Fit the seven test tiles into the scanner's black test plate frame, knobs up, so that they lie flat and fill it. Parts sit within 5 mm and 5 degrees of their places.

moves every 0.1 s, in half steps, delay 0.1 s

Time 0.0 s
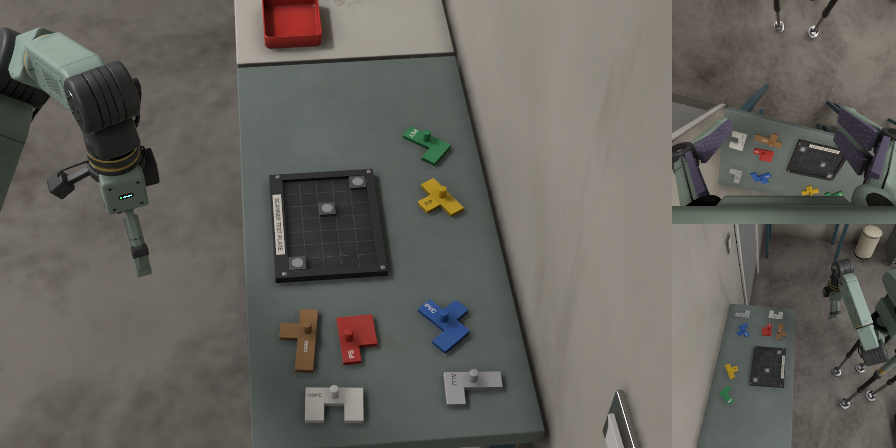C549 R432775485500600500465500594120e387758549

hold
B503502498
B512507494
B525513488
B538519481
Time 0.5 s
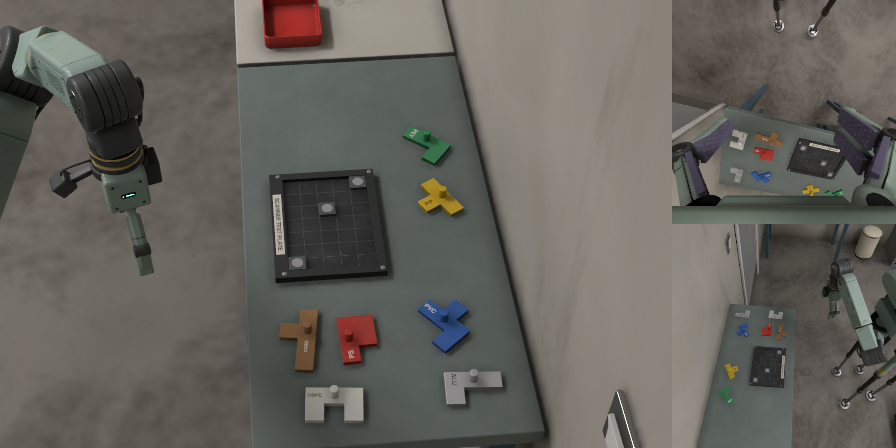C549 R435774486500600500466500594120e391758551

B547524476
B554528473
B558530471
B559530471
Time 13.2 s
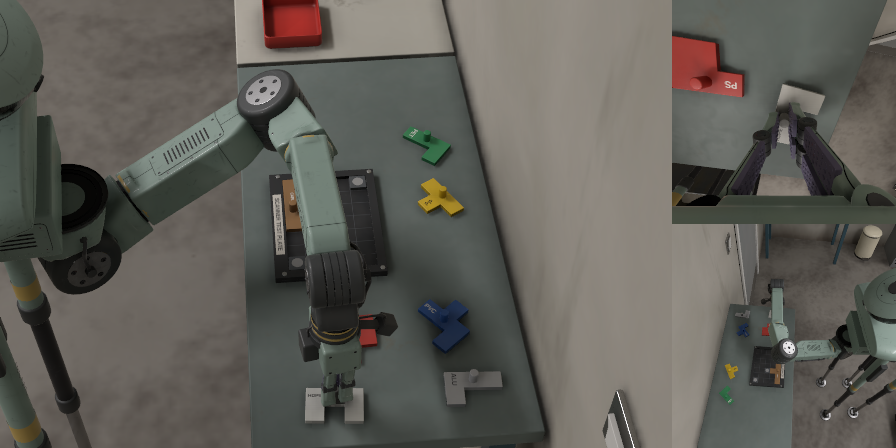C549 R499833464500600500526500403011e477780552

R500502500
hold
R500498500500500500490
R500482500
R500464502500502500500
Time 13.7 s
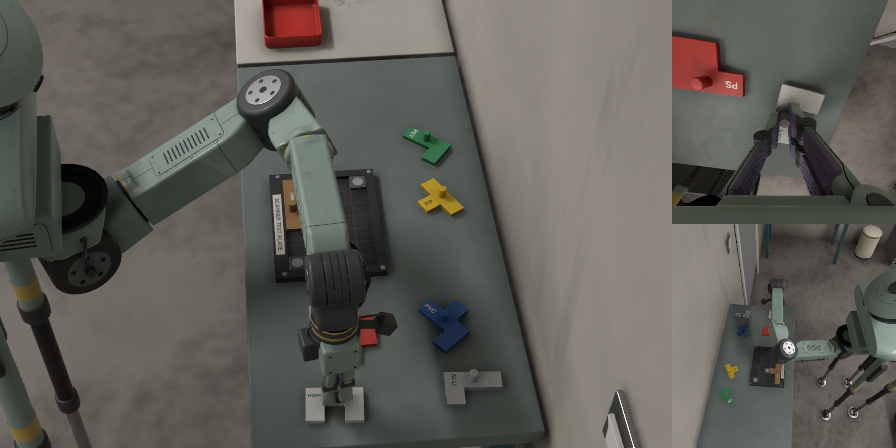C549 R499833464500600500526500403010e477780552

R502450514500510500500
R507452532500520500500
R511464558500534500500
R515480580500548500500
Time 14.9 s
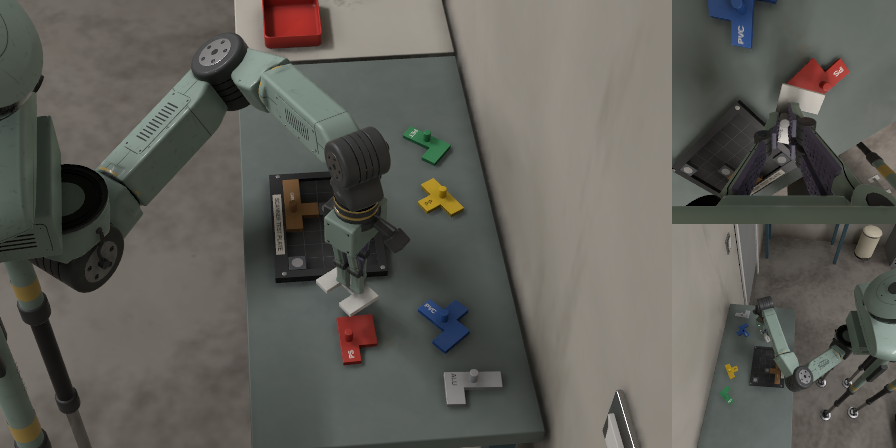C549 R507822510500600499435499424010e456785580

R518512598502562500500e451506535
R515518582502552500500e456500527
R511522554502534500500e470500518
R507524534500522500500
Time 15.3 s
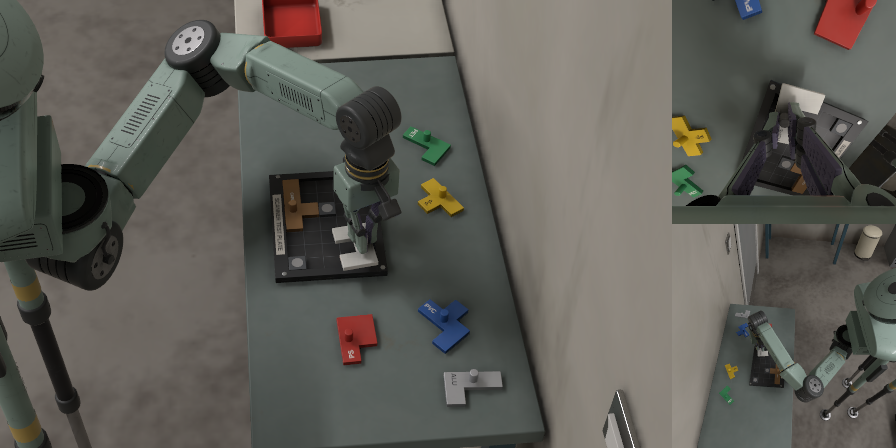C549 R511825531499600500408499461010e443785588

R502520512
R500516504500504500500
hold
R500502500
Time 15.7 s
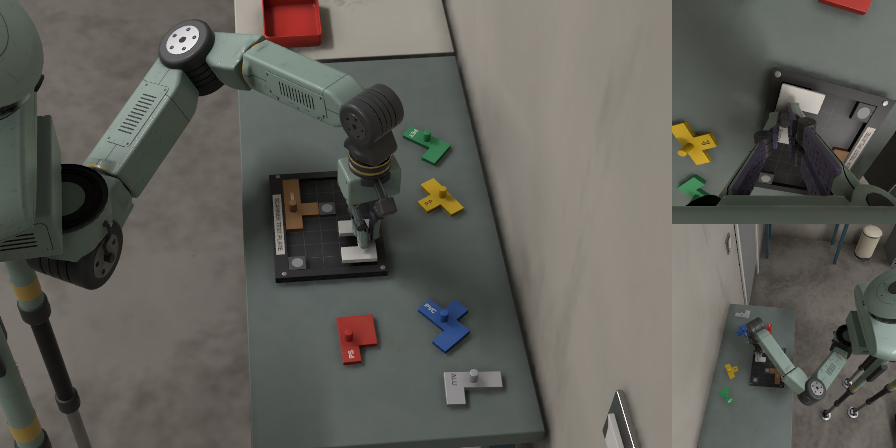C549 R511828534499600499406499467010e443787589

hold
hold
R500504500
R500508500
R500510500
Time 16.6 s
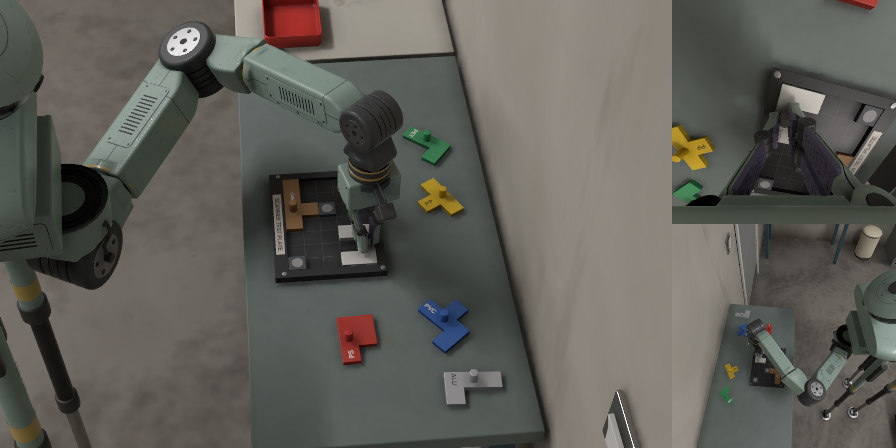C549 R511831534500600500406499467010e443788590

hold
hold
hold
R500500500500500500511
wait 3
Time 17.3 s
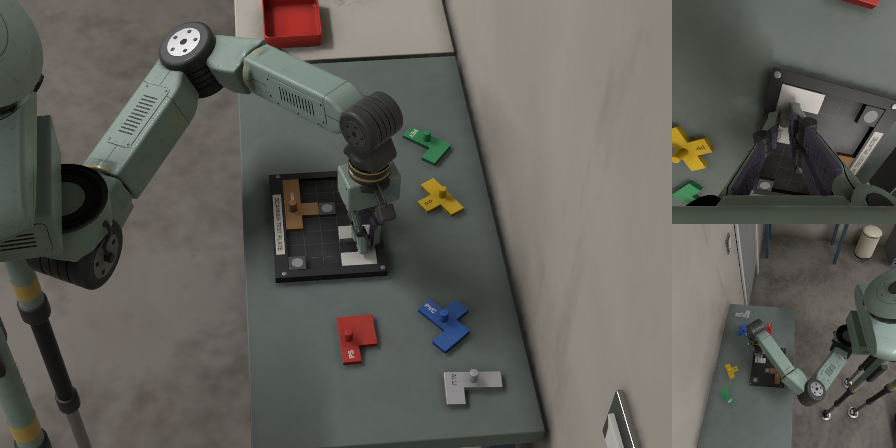C549 R511831534500600500406499467015e443789590

hold
hold
R500488500
R500466500
R504454494
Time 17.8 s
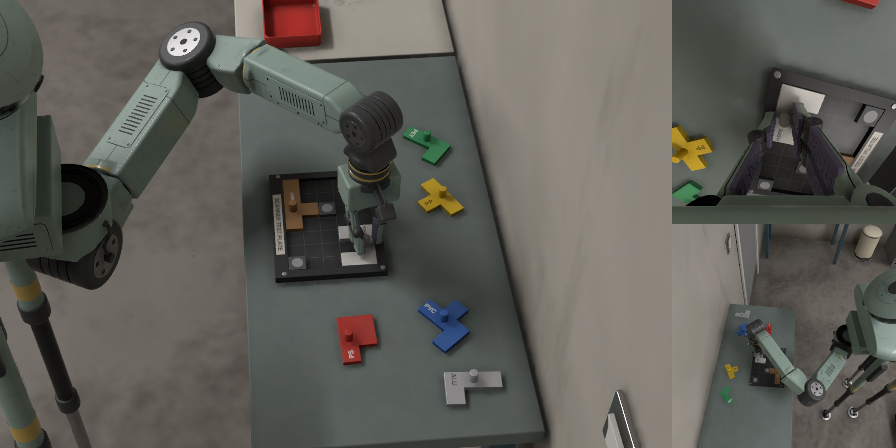C549 R511831534499600500406499467021e443788590

R514464482
R527480464500502500511
R543490447500504500500
R555494429500506500500
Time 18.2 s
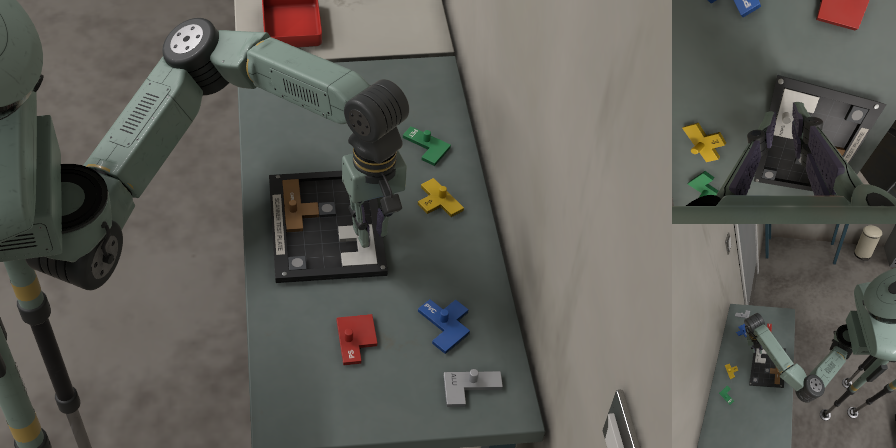C549 R514823531500600499405499467021e446784586

R565498417502506498500
R567502413500506498500
R570506409500506498500
R565510417500506498500
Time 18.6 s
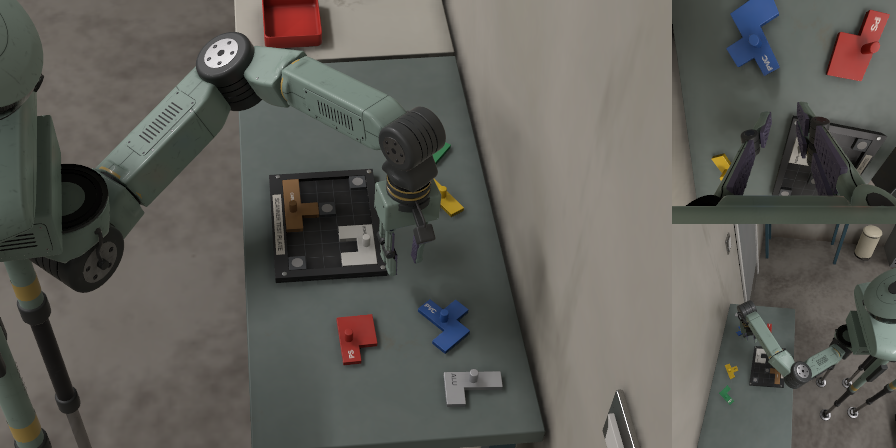C549 R526823515499600500404499471032e461782574

R557514427500506498500
R541514449500504498500
R527514466
R514510484
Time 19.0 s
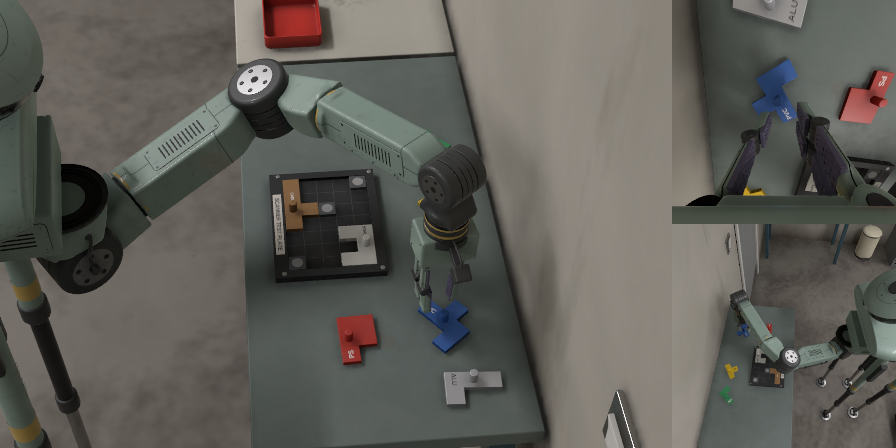C549 R538825500499600500403499475032e473783560

hold
R502502500
R500500500
hold
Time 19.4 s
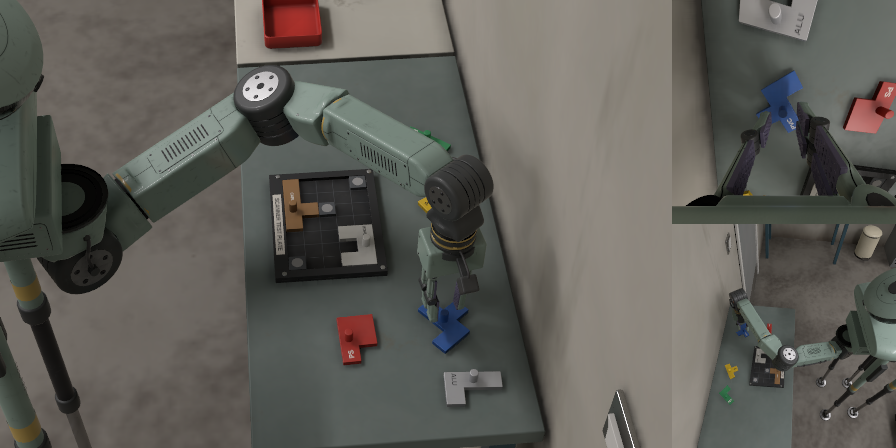C549 R540826498500600500403500475032e475784558

R500508500500502500500
R504524500
R504532498500500500495
R502530498
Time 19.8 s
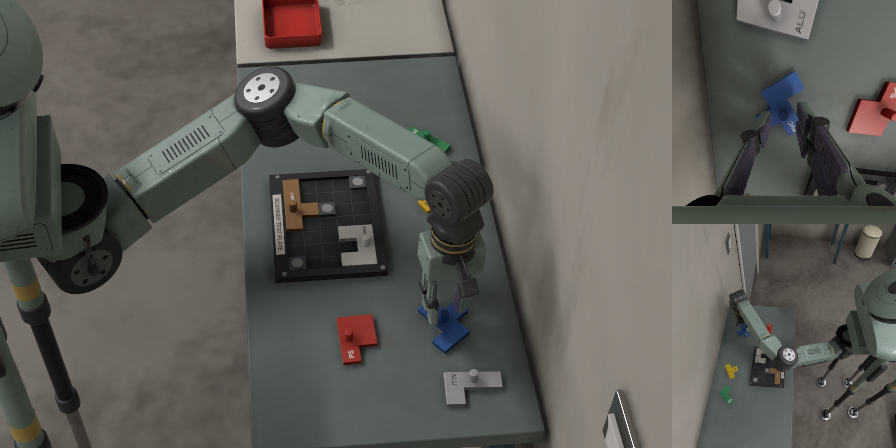C549 R540829498500600500403500476032e475785558

R500520500500500500475
R500510502
R500504500
hold
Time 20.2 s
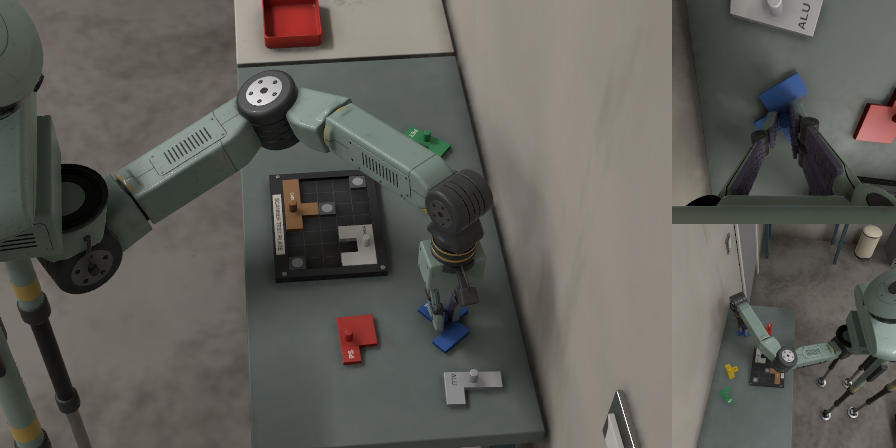C549 R540833498500600500403500476012e475787559

hold
hold
R500482500
R498462502
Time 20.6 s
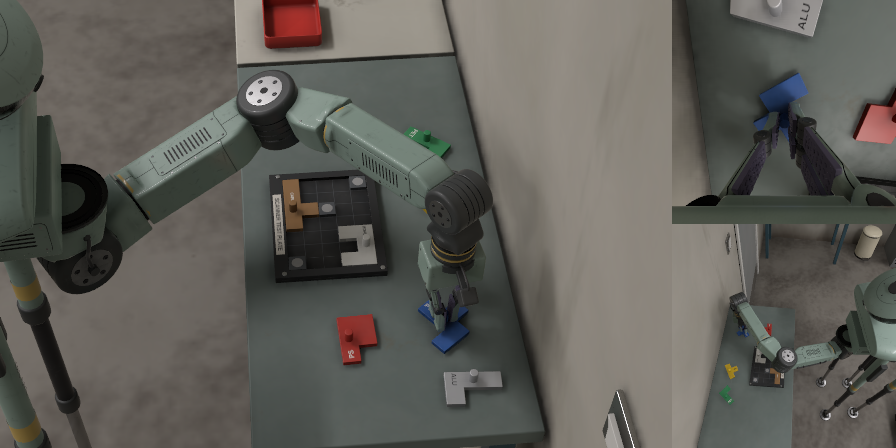C549 R540832498500600500403500476011e475786559

R490448508500504500500
R476450518500510500500
R459466535500520500500
R443480549500526500500
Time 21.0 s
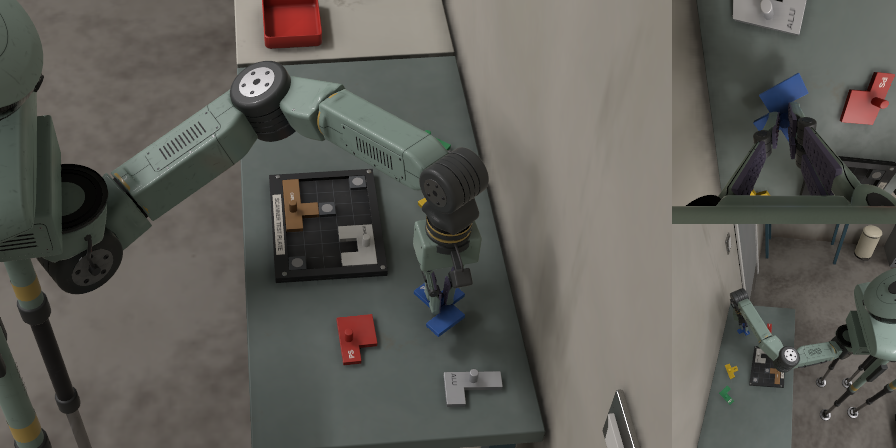C549 R537823500500600500402500480011e473783559

R427490561500532500500
R419496565500536502500
R415500569500538502500
R415500569500538502500e421506571
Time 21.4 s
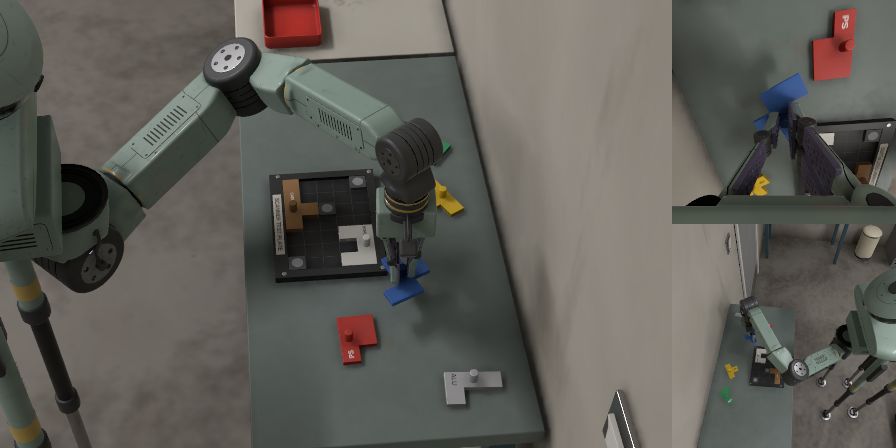C549 R520822514501600500400501507011e459784577

R415500569500538502500e413494563
R415500567500538504500e411500560
R425500561500534504500
R443502549500528502500e437506535
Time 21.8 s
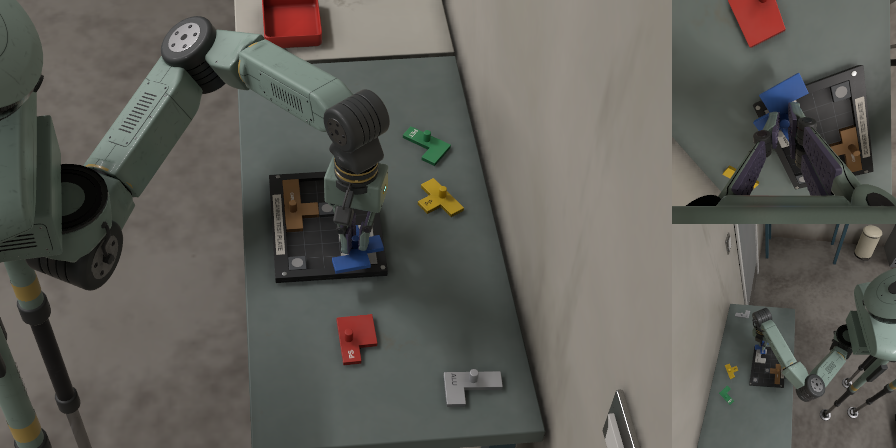C549 R505822526501600500404501530011e445784587

R461506535500520502500e446494523
R476512518500510502500e464488511
R488524508500504502500
R496532504
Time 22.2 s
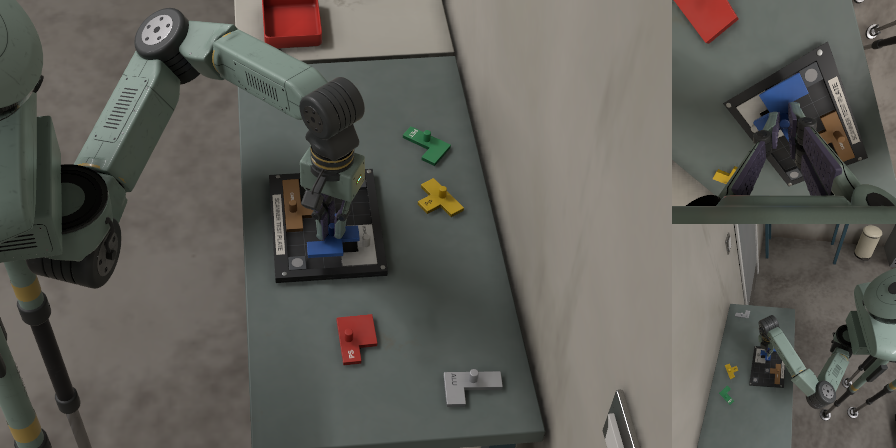C549 R497824532500600500409500541011e433784593

R500528502
R500518500
R500510498
hold
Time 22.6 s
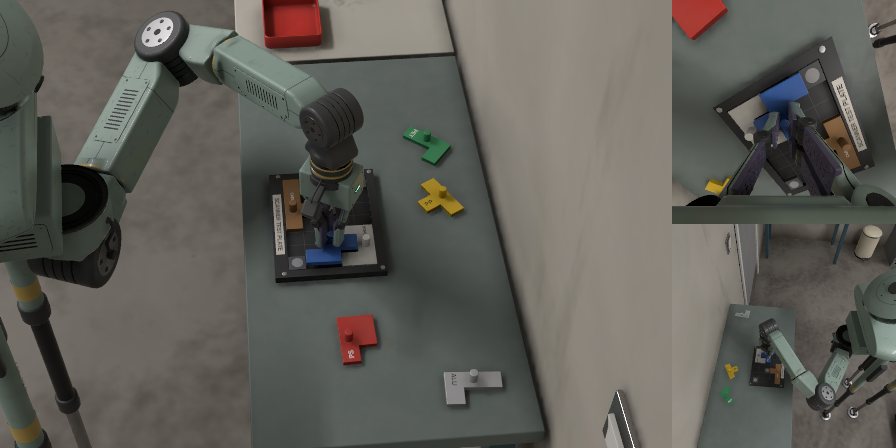C549 R497829533500600500409500541011e433786593

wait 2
R500500502
hold
R500502502500498500500
R500506500
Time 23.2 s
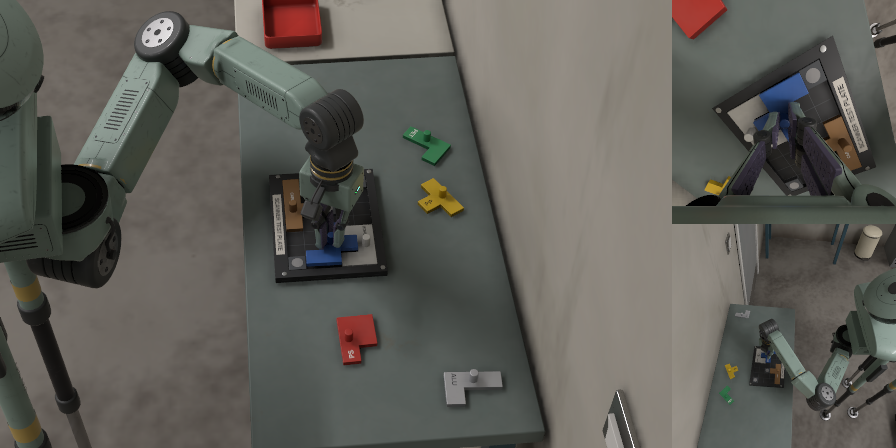C549 R497829533500600500409500541011e433786594

R500510500
R500512500
R500510500
hold
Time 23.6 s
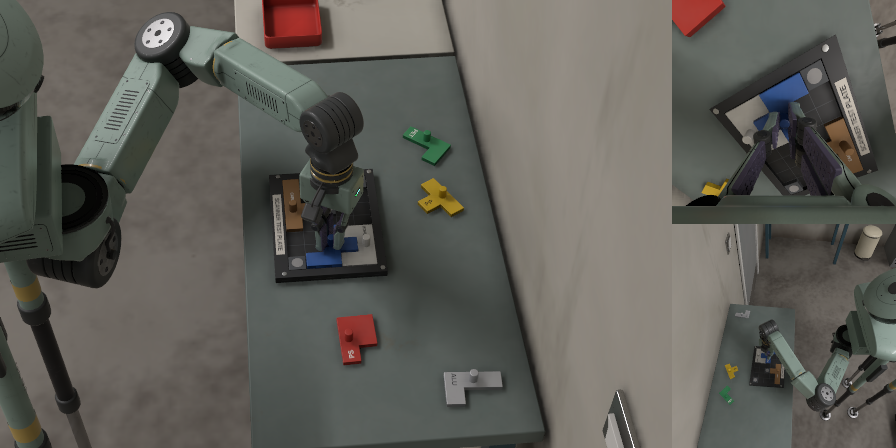C549 R497831533500600500408500540011e433787594

R500502500
hold
hold
R500500500500500500510
hold
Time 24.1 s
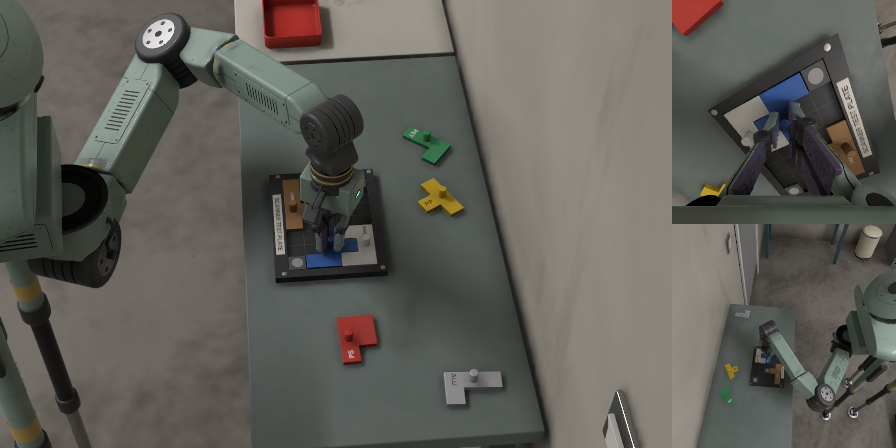C549 R497831533500600500408500540011e433787594

hold
hold
hold
hold
R498488500
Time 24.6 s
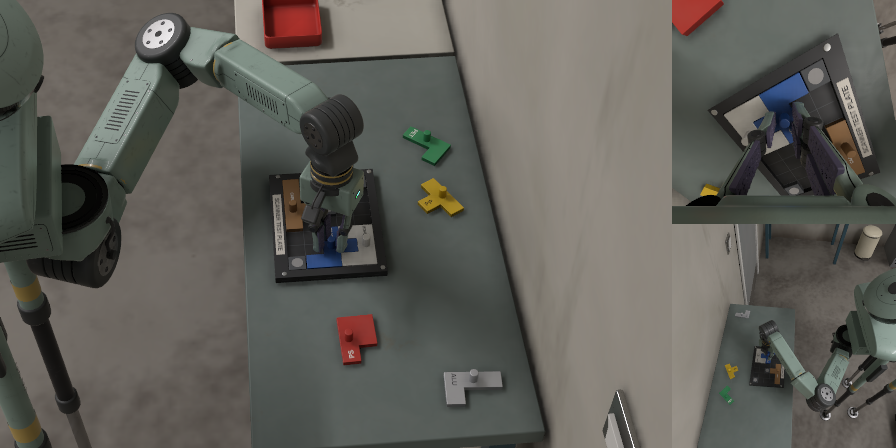C549 R497831533500600500408500540021e433787594

R498466500
R502456492
R504462478500504500500
R507478458500508500511
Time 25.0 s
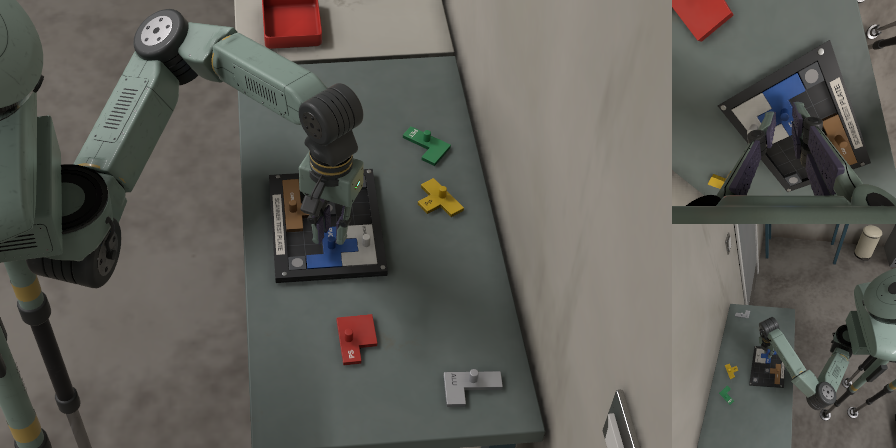C549 R497825532500600500409500540021e433785593

R511488436500510500500
R513494416500512500500
R514500400500516500500
R514502396500518500500
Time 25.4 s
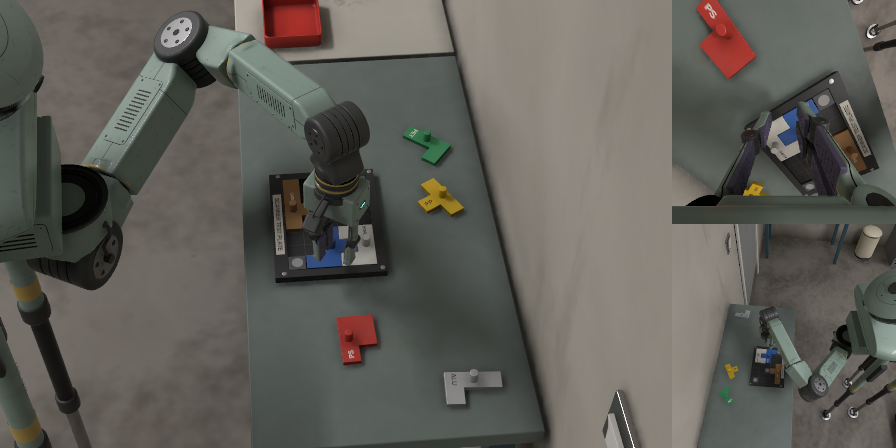C549 R500823518500600500412500547032e442781587

R514506392500518500500
R514510402500516498500
R513514416500514498500
R509516438498510500500
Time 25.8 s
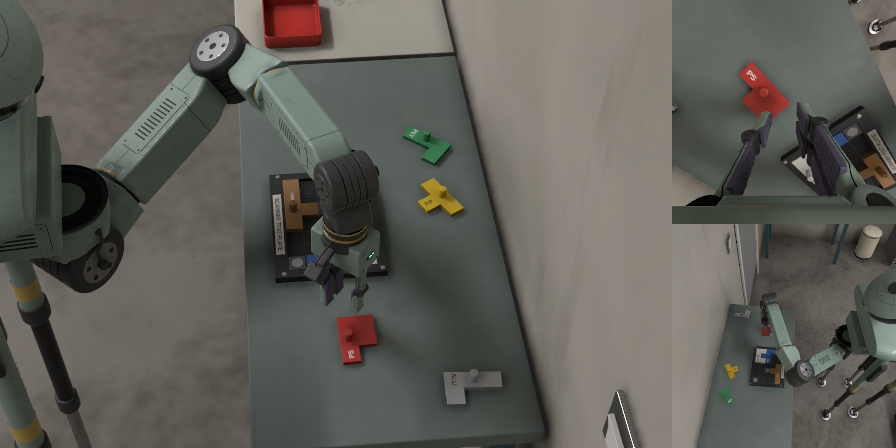C549 R503824497500600501418499558032e457778575

R505514458498506500500
R504510478
hold
hold
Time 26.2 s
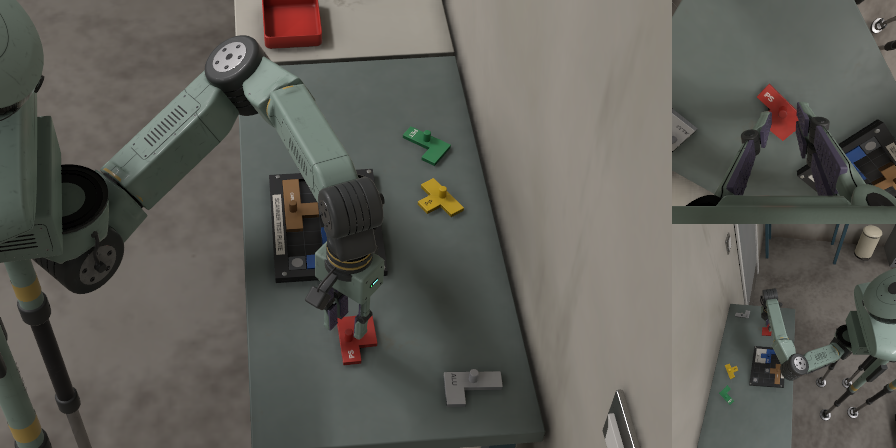C549 R504827489500600500421500561032e464778569

hold
R500516500
R502530498500500500495
R502534498
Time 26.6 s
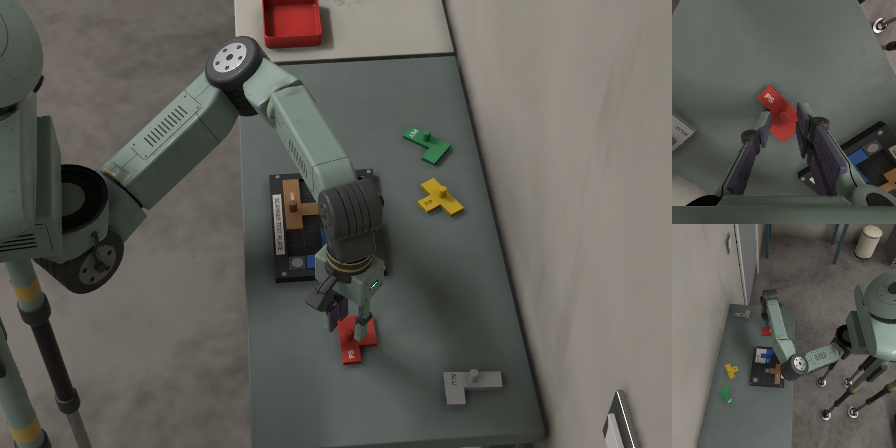C549 R504828489500600500421500561032e464779569

R500524500500500500476
R498514500
R500508500
hold
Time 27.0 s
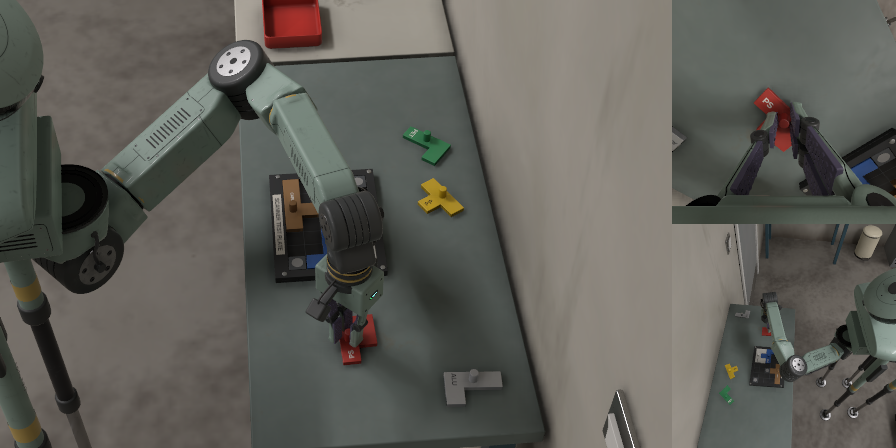C549 R504833489500600500421500561012e465781570

hold
R500482500
R500462502e492476496
R498450506500490500500
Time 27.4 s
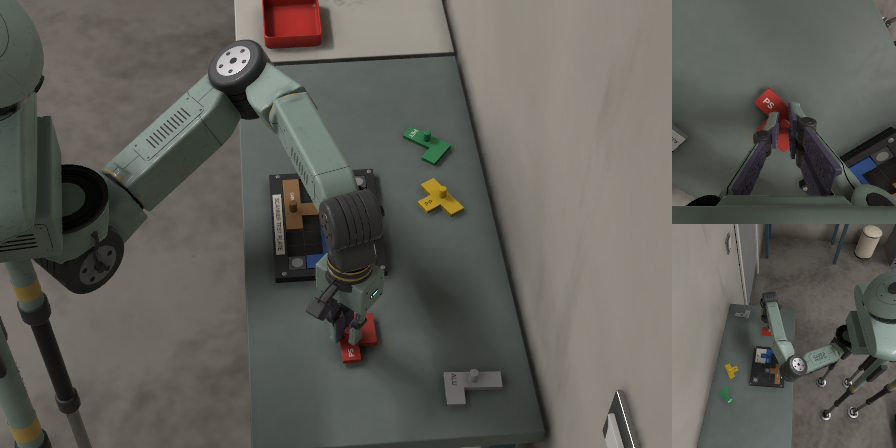C549 R504830489500600500421500561011e464779569

R496452514500476500500
R492466524500456500500e480490514
R491480534500440500500e478504524
R489492542500426500500e468498529
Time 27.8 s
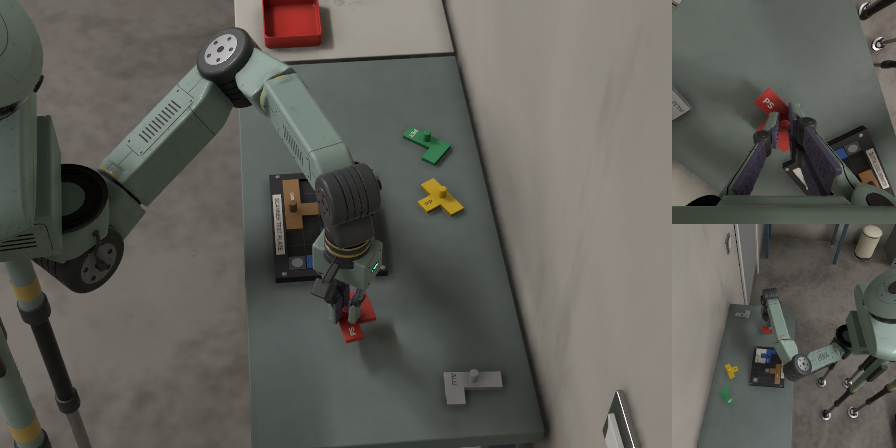C549 R503822492500600500409500542011e461776570

R487496548500416500500e459488531
R487500548500416500500e463500533
R487500550500414500500e461500533
R487502548500414502500e460498529
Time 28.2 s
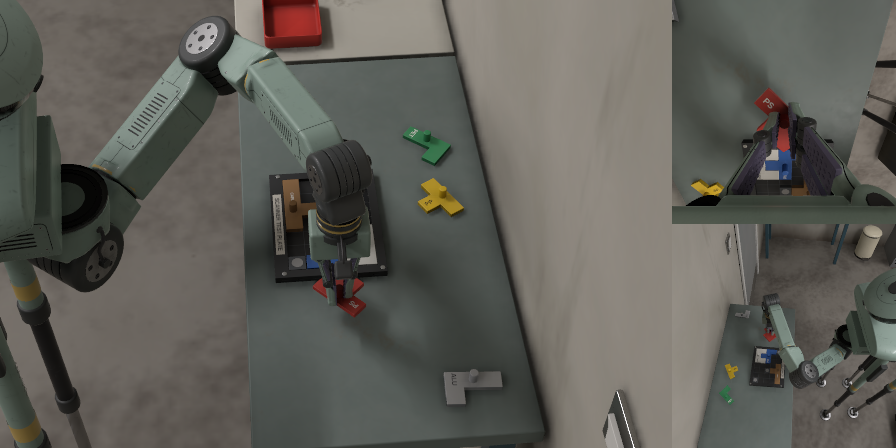C549 R500822503501600500403500477011e452776579

R487498548500412502500e462504529
R487500548500414500500e458498527
R487500550502414500500e458502527
R485500548502414500500e460504525
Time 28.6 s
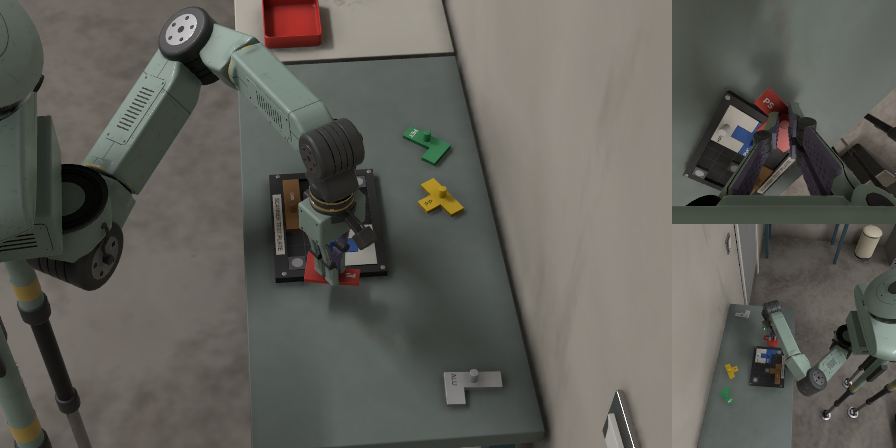C549 R497822514500600500434500425011e443776584

R485500548500412500500
R487500548500412500500e450490521
R487500550500410502500e458502521
R487500550500412502500e454498519
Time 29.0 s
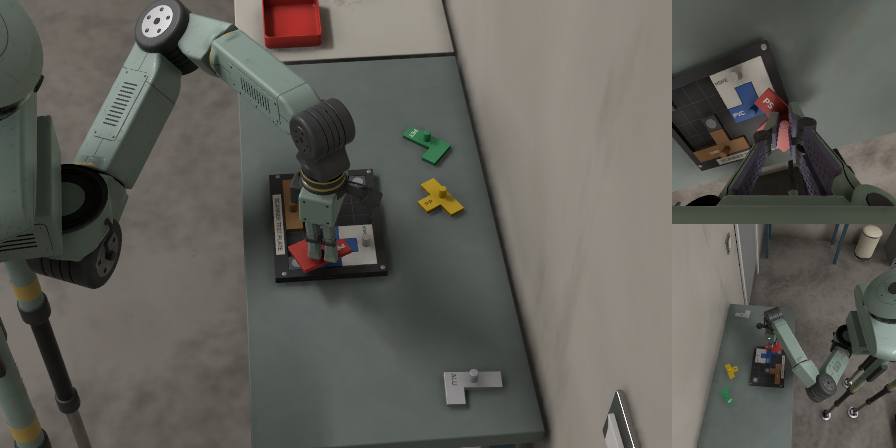C549 R494822523500600500491500400011e434776589

R487500550500414500500e454500517
R485502548502412500500e456506519
R487506546500414500500e456500513
R489512542500424500500e458498511
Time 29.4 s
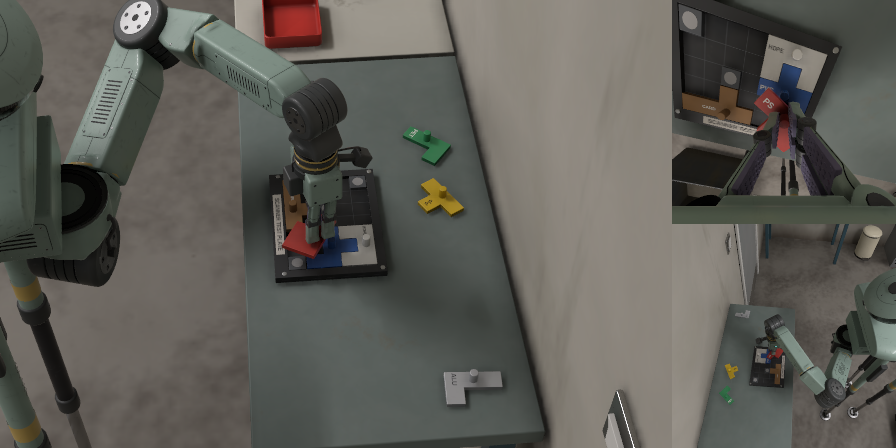C549 R492822532500600500544500410011e427776592

R491518536500438500500e474518514
R494522524500460500500e488524514
R496524514500474502500e492516510
R498520506502488500500
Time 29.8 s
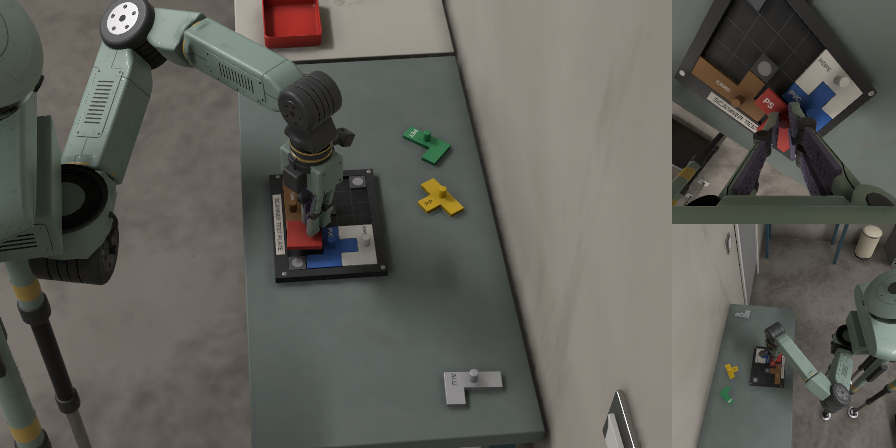C549 R490827539500600500576500435011e420779595

R498516500
R500508500
hold
hold
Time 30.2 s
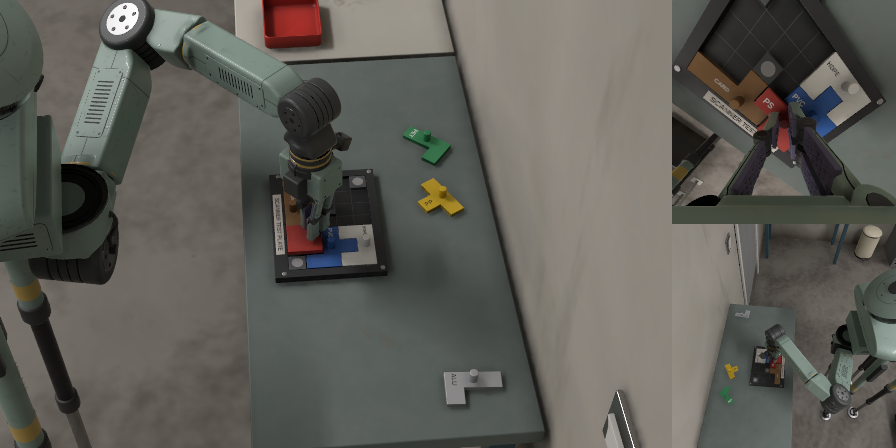C549 R490829539500600501577500436011e420779595

R500500500
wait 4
R500502500
R500506500
R500510500
R500512500
R500510500
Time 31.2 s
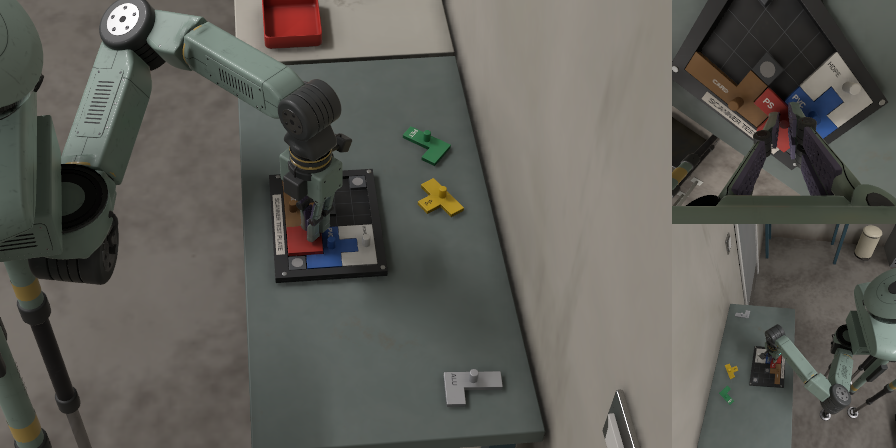C549 R490830539500600501577500436011e420780595

R500506500
hold
hold
R500500500
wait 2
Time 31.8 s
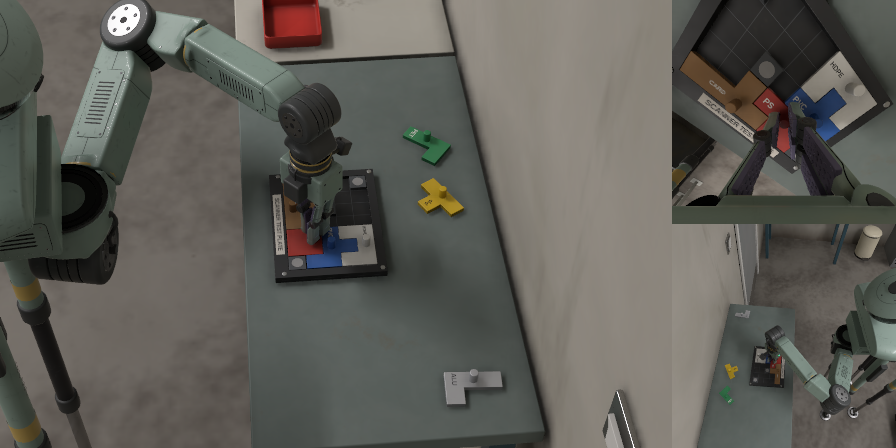C549 R490831539500600500577500436011e420780595

R500500500500498500510
hold
hold
hold
hold
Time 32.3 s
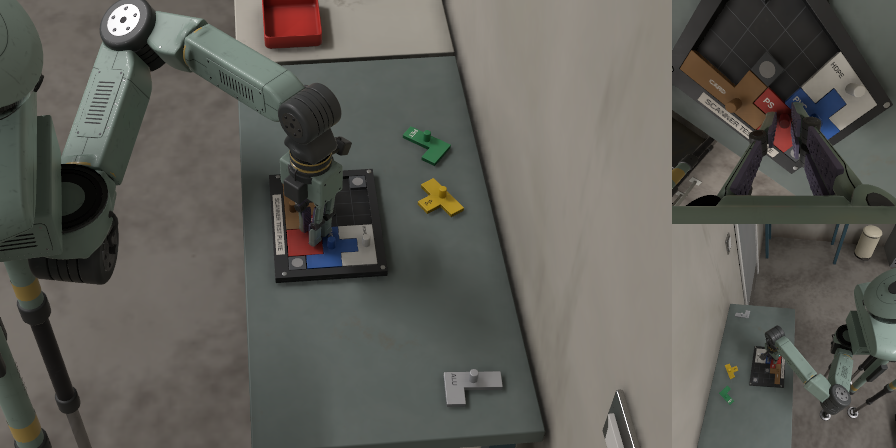C549 R490831539500600500577500437021e420780595

hold
R500488500
R500466500
R506454494
R516464482500502500500
